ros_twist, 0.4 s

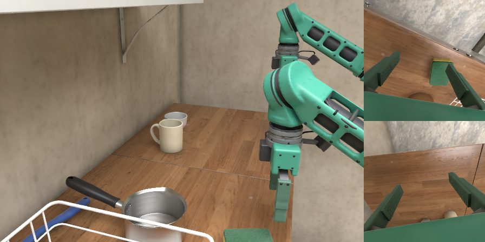R 425 -426 180, 0 0 -100, 0 100 0, 104. L 475 31 87, 0 0 -100, 0 100 0, 104. Base. Camera 568 643 483, 17 -92 -35, -98 -18 0

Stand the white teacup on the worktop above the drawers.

right_twist: {linear: {x: 0.000, y: 0.000, z: 0.000}, angular: {x: 0.00, y: 0.00, z: 0.00}}
right_gripper: {position: 0.104}
left_twist: {linear: {x: 0.000, y: 0.000, z: 0.000}, angular: {x: 0.00, y: 0.00, z: 0.00}}
left_gripper: {position: 0.104}
cmd_vel: {linear: {x: 0.079, y: 0.007}, angular: {z: 0.555}}
